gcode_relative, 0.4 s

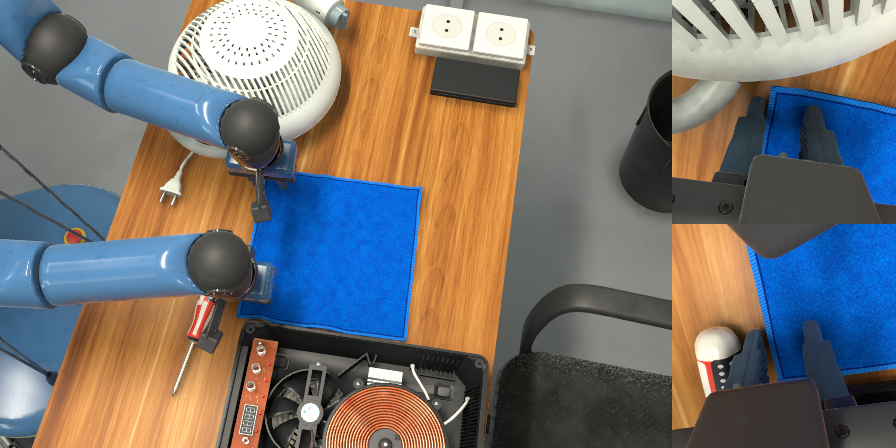R 587 -68 19, -1 21 -98, 100 6 0, 30. L 575 118 20, -2 21 -98, 100 6 -1, 30. Camera 809 -438 1108, -10 41 -90, 98 20 -1

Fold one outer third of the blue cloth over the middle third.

T1 G91 G1 X-1.2 Y1.2 Z-5.2
T2 G91 G1 X-1.7 Y0.3 Z-4.0
